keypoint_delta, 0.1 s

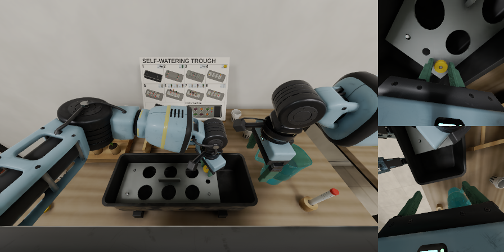R 203 366 213, 0 100 0, 0 0 100, 99. L 71 506 256, 0 100 0, -50 0 86, 36. Base. Head 0 46. Camera 1408, 0 72 70, 100 0 0

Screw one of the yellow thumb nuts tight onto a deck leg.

R500500500 L500500500481501482519501519 B500500500
